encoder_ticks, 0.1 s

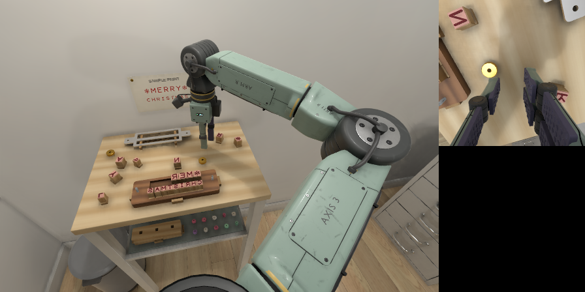R joints 61 105 -78 103 -73 98 -25, 702 -62 69, 0 0 -100, 94 -35 0, 30. Torso joints 580. Base. Camera 237 -16 475, 72 -14 -68, -19 -98 0
2742,3237,1157,3215,1217,3160,1764,30,580,0,0,2048

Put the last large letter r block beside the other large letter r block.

2734,3237,1139,3146,1200,3159,1762,33,580,0,0,2048
